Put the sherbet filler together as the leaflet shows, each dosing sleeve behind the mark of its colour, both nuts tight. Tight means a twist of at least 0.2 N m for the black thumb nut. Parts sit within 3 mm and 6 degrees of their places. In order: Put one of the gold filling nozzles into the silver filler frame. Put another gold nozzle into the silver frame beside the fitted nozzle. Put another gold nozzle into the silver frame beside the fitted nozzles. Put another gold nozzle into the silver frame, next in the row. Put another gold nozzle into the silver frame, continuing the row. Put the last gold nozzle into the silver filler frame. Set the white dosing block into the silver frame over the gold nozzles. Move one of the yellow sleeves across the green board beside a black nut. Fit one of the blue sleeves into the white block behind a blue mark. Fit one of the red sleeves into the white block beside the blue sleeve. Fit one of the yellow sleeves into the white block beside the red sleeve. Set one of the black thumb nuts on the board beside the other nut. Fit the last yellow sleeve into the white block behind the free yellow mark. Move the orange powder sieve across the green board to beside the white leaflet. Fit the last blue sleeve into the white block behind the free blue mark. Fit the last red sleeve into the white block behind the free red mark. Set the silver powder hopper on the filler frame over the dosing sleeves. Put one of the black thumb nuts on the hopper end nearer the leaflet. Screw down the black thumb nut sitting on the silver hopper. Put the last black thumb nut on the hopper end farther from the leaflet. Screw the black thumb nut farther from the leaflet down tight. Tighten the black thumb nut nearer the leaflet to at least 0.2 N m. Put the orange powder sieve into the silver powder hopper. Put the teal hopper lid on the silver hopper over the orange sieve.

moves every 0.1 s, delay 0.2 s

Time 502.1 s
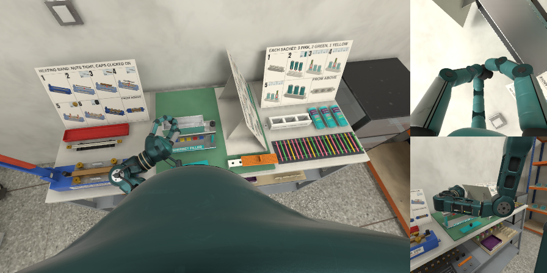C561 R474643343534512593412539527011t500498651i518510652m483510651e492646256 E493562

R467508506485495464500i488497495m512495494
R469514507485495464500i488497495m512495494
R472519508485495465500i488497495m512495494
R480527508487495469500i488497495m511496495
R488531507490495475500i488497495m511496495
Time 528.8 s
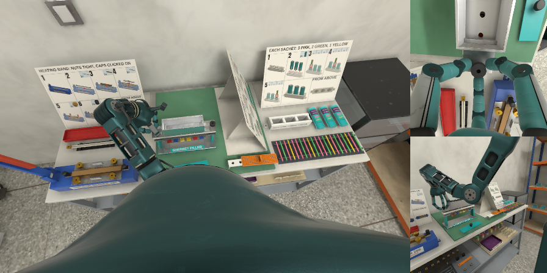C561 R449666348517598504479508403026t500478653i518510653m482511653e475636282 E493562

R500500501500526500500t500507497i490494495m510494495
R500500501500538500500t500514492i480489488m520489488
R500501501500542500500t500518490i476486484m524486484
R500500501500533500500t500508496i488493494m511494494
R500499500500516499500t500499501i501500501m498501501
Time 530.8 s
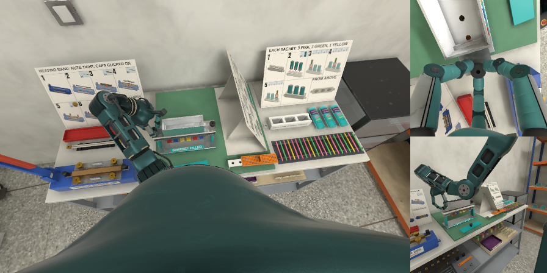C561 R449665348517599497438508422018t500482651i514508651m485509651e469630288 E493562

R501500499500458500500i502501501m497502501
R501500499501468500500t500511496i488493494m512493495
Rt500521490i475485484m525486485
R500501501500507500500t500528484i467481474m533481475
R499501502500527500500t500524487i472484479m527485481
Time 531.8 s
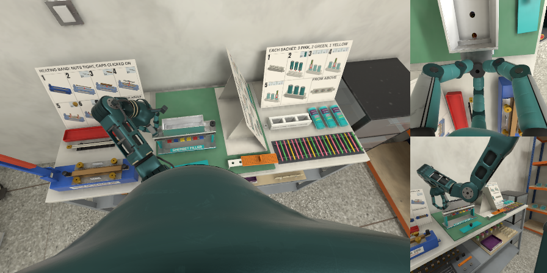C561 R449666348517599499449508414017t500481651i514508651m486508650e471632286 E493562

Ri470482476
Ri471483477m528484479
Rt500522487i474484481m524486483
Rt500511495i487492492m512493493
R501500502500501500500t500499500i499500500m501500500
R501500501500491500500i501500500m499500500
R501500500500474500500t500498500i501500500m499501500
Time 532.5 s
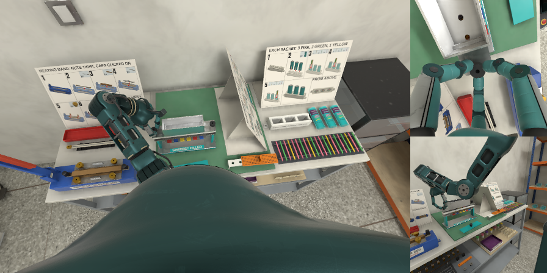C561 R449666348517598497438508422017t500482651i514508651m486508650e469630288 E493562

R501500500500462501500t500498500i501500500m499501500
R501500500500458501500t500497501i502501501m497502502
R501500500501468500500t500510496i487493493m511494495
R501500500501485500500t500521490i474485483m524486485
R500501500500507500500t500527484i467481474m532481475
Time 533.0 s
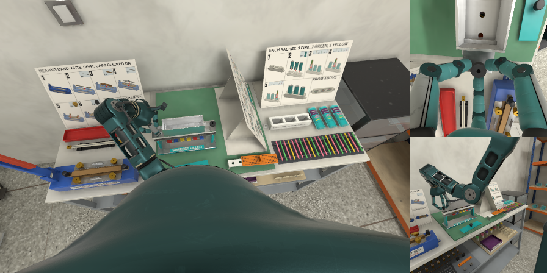C561 R449665348516599504478508403024t500478651i517510652m483510651e475636282 E493562

R500501501500526500500t500521488i471483479m528484480
R500500501500538500500t500515492i477487485m521488486
R500500501500541500500t500514493i478487486m520489488
R500500501500532500500t500507497i489494494m510494495
R500500501500517499500t500501500i499500500m501500500
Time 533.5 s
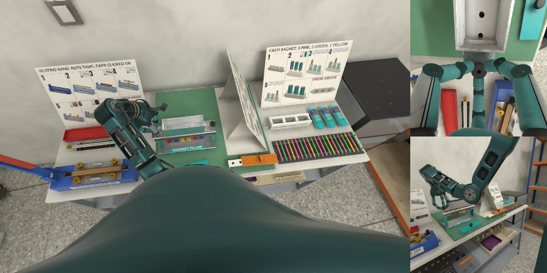C561 R450666349517599503469508405017t500483650i515509651m485508650e473634284 E493562

R500500500500494499500t500499500i501500500m499500500
R500500499500473500500t500499500i501500500m499501500
R500500498500461500500t500498499i501500499m499501499
R501500499500458500500t500497501i502501501m497502502
R501500500500468500500t500505499i491495496m508495497
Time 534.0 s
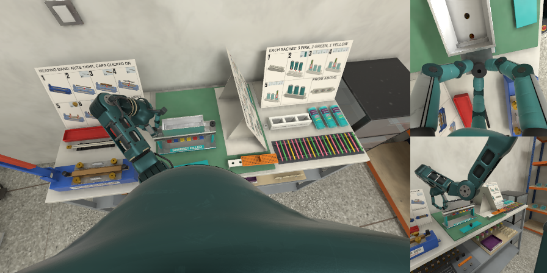C561 R449666349517598500450508414022t500481651i517510651m484509651e471632286 E493562

Rt500515494i479488488m520489489
R500500500500507501500t500525486i468482477m531482477
R500500501500526501500t500517491i476486485m523486485
R499500501500538500500t500515492i479488486m522487486
R499500501500542499500t500514493i480489487m521488487
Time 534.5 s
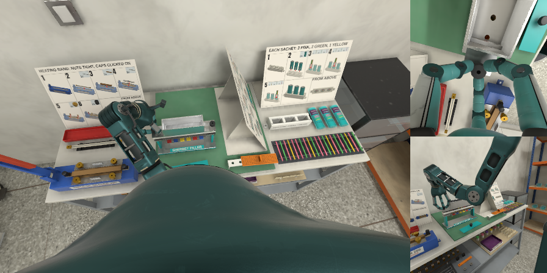C561 R449666348516599506487508401018t500483650i515509650m485509650e476637281 E493562

R499500501500533499500t500507497i490494495m511494495
R499499501500517500500t500501500i499500500m501500500
R499499500500495500500t500499500i501500500m499500500
R499499499500474500500t500499500m499501500
R499500499500461500500t500498499i501500499m498501499
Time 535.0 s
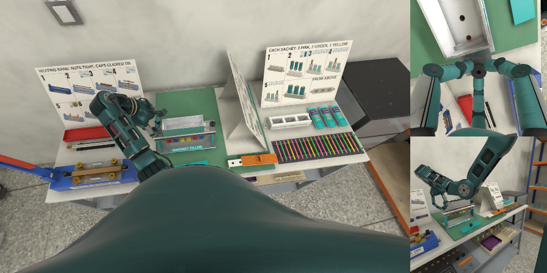C561 R450666348517599497437508423019t500482651i516509651m484509651e469630288 E493562

R500500498501457500500t500498500i502501501m498501501
R501500499501468500500t500497502m501499502
Rt500496502i502501501m501500502
R500501501500507500500m503498501
R500502501500526500500t500506498i492496497m507496496
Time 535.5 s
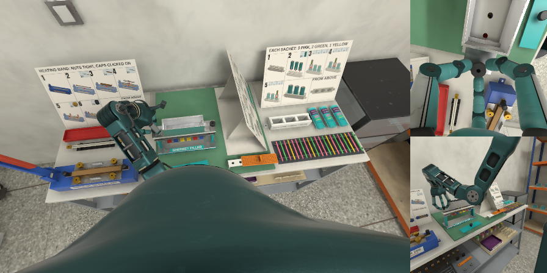C561 R449665348516598507489509401026t500479651i518511652m482511652e476637280 E493562

R499501501500538500500t500518492i478488488m521488487
R500500501500542500500t500526486i469482478m530482477
R501499502500532500500t500519489i476486483m525485482
R501498501500516500500t500508496i489494494m512493493
R501498500500494500500t500496501i503502501m497502500
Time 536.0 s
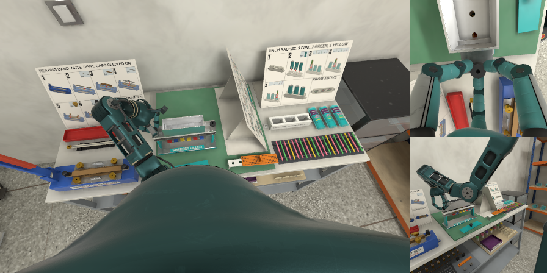C561 R449666348517599499449508415018t500481651i514508650m486508651e471632286 E493562

R500498500500474500500t500493502i508504502m492505502
R500498500500461500500t500492502i509505502m491505502
R501500499500457500500t500496502i505503502m496502502
R502500499500468500500t500504501i502501501m503498501
R501500500501485500500t500505500
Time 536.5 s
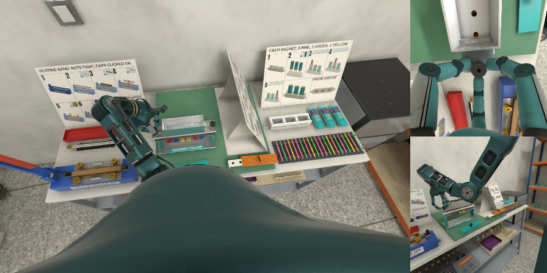C561 R449666349517599502463508407031t500476652i520512652m480512652e473634284 E493562

R500500501500507500500t500506500m505497500
R500502500500526500500t500502499i497499499m502499499
R499501501500538500500t500509496i487493495m512493494
R499501501500541500500t500517491i477487487m522487486
R500500501500532499500t500514493i482490490m518490489
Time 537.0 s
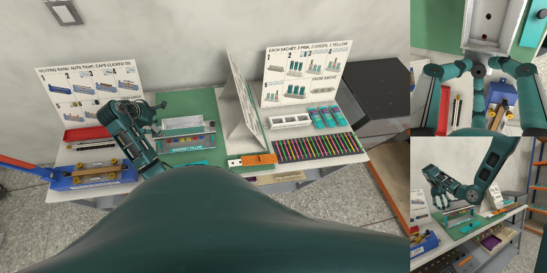C561 R449666349516599505482508402028t500480653i522513653m482510653e474636282 E493562

R501499501500516499500t500504498i494497497m506496496
R501498500500494500500t500495500i504502501m495503500
R501498499500474500500t500492501i507504502m492504501
R501498499500461500500t500492501i507504502m492505501
R501499499500458500500t500497501i504502502m497502501
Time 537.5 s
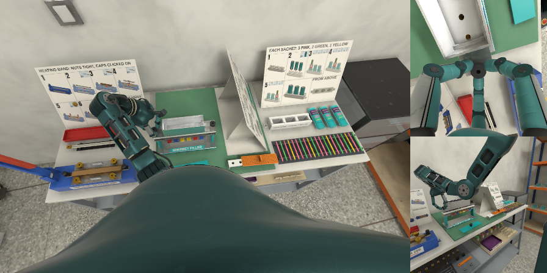C561 R450666348517599497441508420021t500481651i516509650m484509651e470631287 E493562

R501500499500468500500t500504501i498499501m502499501
Rt500504500
R499501500500507501500t500505500i495497500m504498500
R499501501500526501500t500505500i495497500m505497500
R499500501500538500500t500501500i499499500m501499500
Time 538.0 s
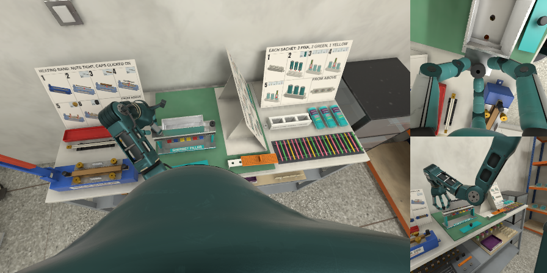C561 R449666348516598507491508401029t500478653i520512653m480512653e476637280 E493562

R500500501500541499500t500507497i491495496m509495496
R500500501500532499500t500505497i493496496m507496496
R500499501500516500500t500500499i499499498m501499498
R500499500500494500500t500494500i505503500m495503500
R500499499500474500500t500493501i506504501m494504501
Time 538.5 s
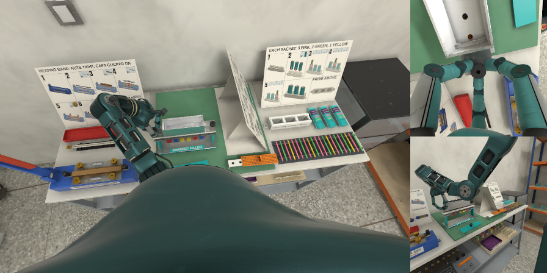C561 R450666348517598497440508420020t500481652i516509652m484509652e470631287 E493562

R500499498500461500500t500494501i506503501m494504501
R501500499500457500500t500499501i501501501m498501501
R501500500500468500500t500505500i496498500m503498500
R501501500
R500501500500507501500t500506500i495497500m504498500
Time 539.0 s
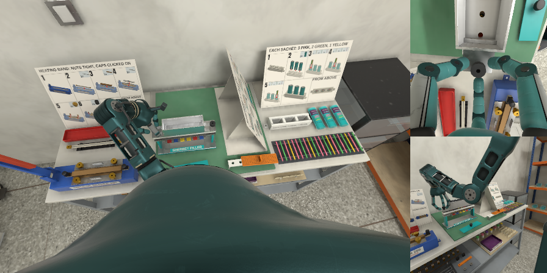C561 R449666348517599504479508403034t500474653i522513653m478513652e475636282 E493562

R500501501500526500500t500505500i496497500m504498500
R499500501500538500500m504498500
R499500501500542499500t500507496i491495495m509495495
R500500501500532499500t500514492i483490489m517490490
Rt500516491i480488487m518490488
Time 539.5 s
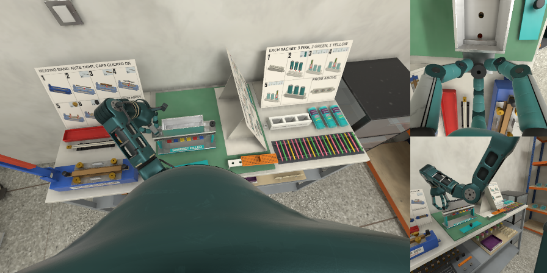C561 R450666348517599501462508408022t500481653i516509653m483510653e473634284 E493562

R500498500500504500500i481489488m517490490
hold
Rt500513494i483490490m516491491
hold
hold
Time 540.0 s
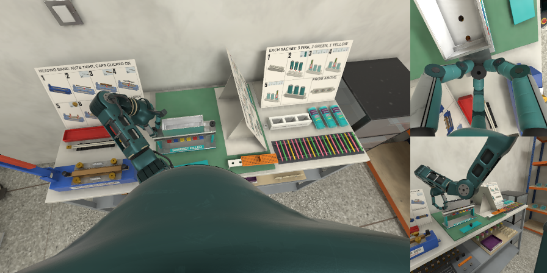C561 R450666348517598496437508423018t500483651i515509652m484509651e469630288 E493562

hold
Rt500512494i485491491m514492492
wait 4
Rt500509496i488492493m511494494
R499498500501498500500t500504499i495497498m504497498
R499498499500484500500t500499500i501500500m499500500
R499498498500468500500t500499500
R499498498500458500500t500499499i501501499m498501500
R500499498500460500500t500503499i496498499m501499500
R501500499500475501500t500510496i487493494m510494495
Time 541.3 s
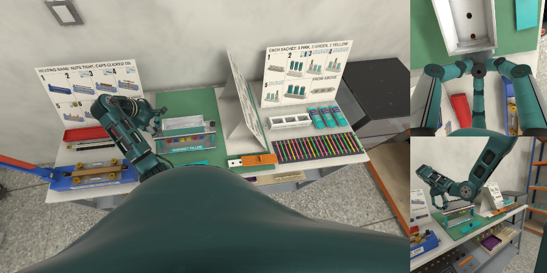C561 R449666348517598500455508411022t500481652i517510653m483510652e472633285 E493562

R501501500500493501500t500519492i477487487m521488488
R500501501500515500500t500524487i472484480m527485482
R499501501500532500500t500518490i479487486m519489488
R499501502500541500500t500519490i478487486m520488488
R499501502500540500500t500515493i483490490m515491491
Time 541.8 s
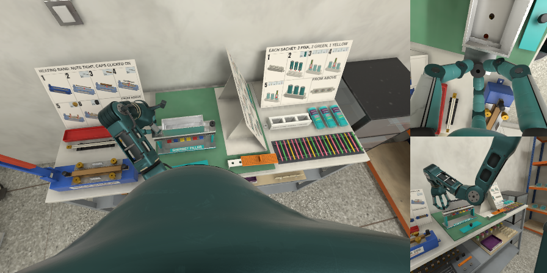C561 R449666348516599505484508402017t500482652i514508651m486508650e475636281 E493562

R499501502500526499500t500505498i494496497m505497497
R500501501500508499500t500499500i501500500m499500500
R500500500500486500500t500499500
R500500499500468500500t500498500i501501500m499501500
R501500499500459500500t500498500m498501500
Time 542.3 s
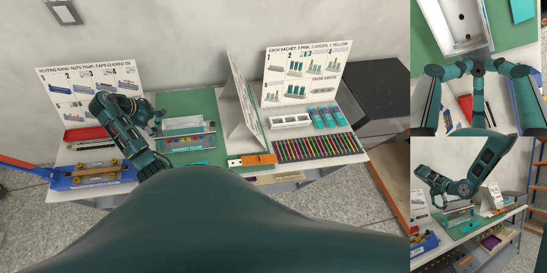C561 R449666348517598497438509422020t500481652i516509652m485509651e469630288 E493562

R501501500500460500500t500500501m499501502
R501500500500474501500t500501500m501499502
R500500500500493501500t500501500i500500501
R500501501500516500500t500506498i494497498m504497498
R500502501500532499500t500514494i484491492m514492491
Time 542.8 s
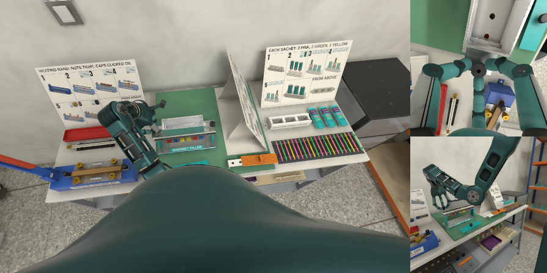C561 R449666348516599507491508401024t500479653i517510652m483510652e476637280 E493562

R499501501500540500500t500512495i486492492m513492492
R499500501500540500500t500508497i490494495m510494495
R500500500500526500500t500502499i497498499m503499499
R500499500500509500500t500499500i501501500m499501501
R499499499500486500500t500498500i502501500m498501501
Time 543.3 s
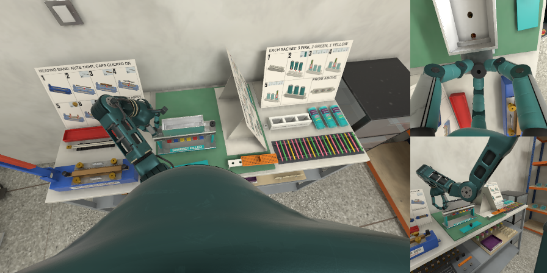C561 R449666348517599498445508417019t500482652i516509652m485509651e470631287 E493562

R499500499500468500500t500497500i502501500m498501500
R500500498500458500500t500497500i502501500m497502500
R501499499500460500500t500503500i498499500m502499500
R502499500501474500500t500506498i493496497m507496497
R501500501500493500500t500517493i480488489m521488489
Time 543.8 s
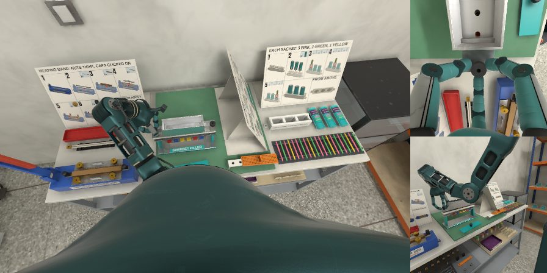C561 R449666348517599503469508405025t500478652i518510652m483510652e474635283 E493562

R500501501500516500500t500523486i471483479m529483479
R500501501500532500500t500517491i478488486m522487486
R500500502500540500500
R500500502500540500500t500514493i483490490m517490490
R500500502500526499500t500505498i494496497m506496497
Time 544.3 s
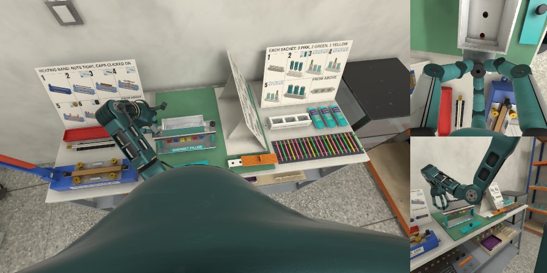C561 R449666348517599503470508405018t500482651i515509651m486508651e474635283 E493562

R500499501500508499500t500499500i501500500m499500500
R500499500500486500500m499501500
R500499499500468500500t500498500i501501500m499501500
R500500499500458500500t500498500m498501500
R501500499500459500500t500503499i496498498m503498499
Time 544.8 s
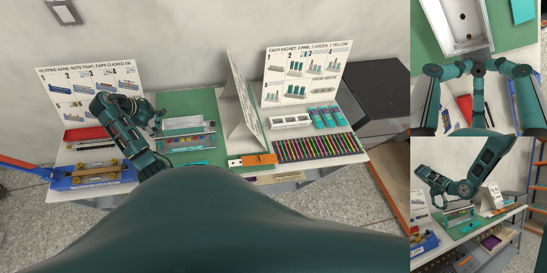C561 R449666348517598497439508421021t500480652i517510652m485509651e470631287 E493562

R501500499501475501500t500513494i483490491m516491491
R500500500501494501500t500523488i472484481m528484481
R500501501500516500500t500524487i470483479m530483478
R500500501499532500500t500517492i478487486m522487486
R500501502500540500500t500520490i475486483m525486483
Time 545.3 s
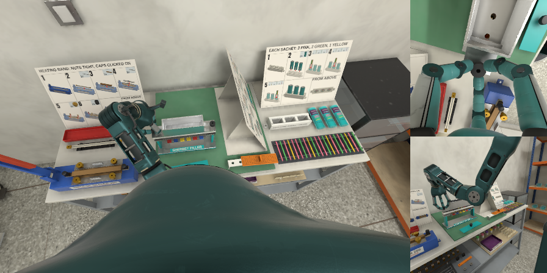C561 R449666348515599507490509401018t500482651i515509651m485508651e477637280 E493562

R500501502500539499500t500513494i483490490m517490490
R501500501500526499500t500505498i494496497m506496497
R501500500500509500500t500499500i499500500m499500500
R501500499500486500500t500499500i501500500
R501500499500467500500t500498500i501501500m499501500
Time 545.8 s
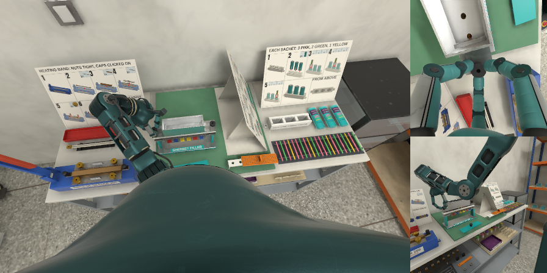C561 R449666349517599497438508422018t500482651i515509651m485508651e469630288 E493562

R501500498500458500500t500498500m499501500
R501500499500459500500t500501500i497498499m502499500
R501500500500474500500t500511496i486492493m513492493
R500501500500493500500t500521490i475486484m525486484
R499501501500516500500t500523488i473484481m528484480
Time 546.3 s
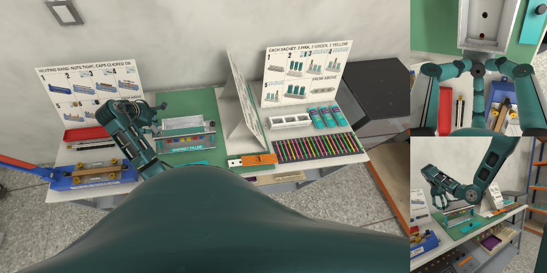C561 R449666348516599505483508402023t500479651i517510651m483510651e475636281 E493562

R499501501500532500500t500517491i479488486m523487485
R499501501500540500500t500518490i477487485m524486484
R499500501500540500500t500515492i481489488m520489488
R499500501500527500500t500505498i493496497m507496497
R499500500500509499500t500499500i501500500m499500500
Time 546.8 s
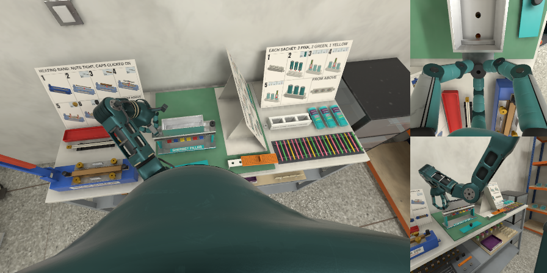C561 R449666349517599501457508410018t500482651i514508650m485509650e472633285 E493562

R499500499500486500500t500499500
R500500499500468500500t500498500i501501500m499501500
R500500498500458500500t500498500i501501500m498501500
R501499499500459500500t500502500i498499500m502499500
R501500500501474500500t500513495i485491492m515491493
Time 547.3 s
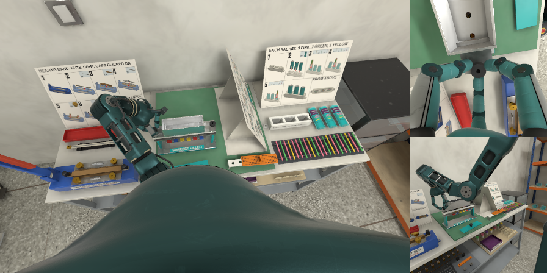C561 R449666348517599500455508411022t500480651i516510651m483510651e472633285 E493562

R501500500501494501500t500523488i473484482m527484482
R499501500500516500500t500524486i471483478m528484479
R499501501499532500500t500522488i474485482m525485482
R499500502500540500500
R500500502500539500500t500524486i472484479m527484480
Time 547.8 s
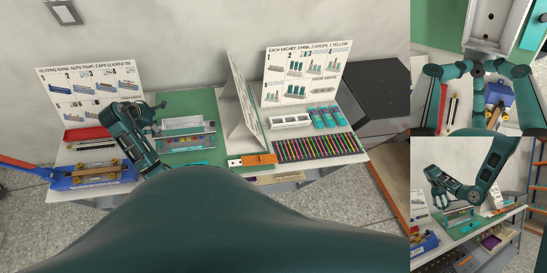C561 R449666348516599505483508402017t500482651i514508650m486508650e475637281 E493562

R500500502500526499500t500525485i471483477m528484479
hold
hold
R501500501500500500500
hold
